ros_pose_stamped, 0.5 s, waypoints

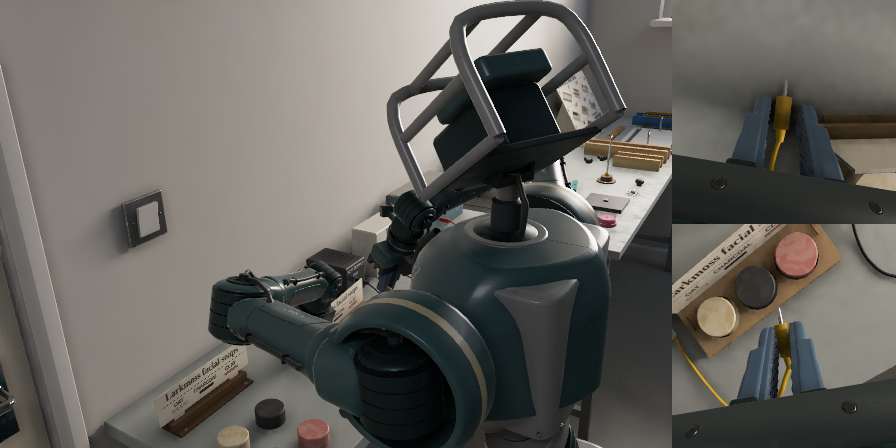R 383 -284 986, 40 -14 -91, -33 -94 0, 11. L 506 -129 869, 41 -5 -91, -12 -99 0, 23. Base. Camera -245 727 1604, 55 -75 -37, -81 -58 -4
right_pose: {position: {x: 0.3827, y: -0.2843, z: 0.9864}, orientation: {x: 0.963, y: -0.163, z: 0.213, w: 0.038}}
right_gripper: {position: 0.0111}
left_pose: {position: {x: 0.5059, y: -0.1287, z: 0.8691}, orientation: {x: 0.975, y: -0.059, z: 0.213, w: 0.013}}
left_gripper: {position: 0.0227}
base: {forward: 0.0000, left: 0.0000, turn_left: 0.000}

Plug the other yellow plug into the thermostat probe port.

right_pose: {position: {x: 0.3828, y: -0.2843, z: 0.9865}, orientation: {x: 0.963, y: -0.163, z: 0.213, w: 0.038}}
right_gripper: {position: 0.0000}
left_pose: {position: {x: 0.5081, y: -0.1284, z: 0.8658}, orientation: {x: 0.975, y: -0.054, z: 0.213, w: 0.012}}
left_gripper: {position: 0.0000}
base: {forward: 0.0000, left: 0.0001, turn_left: 0.000}
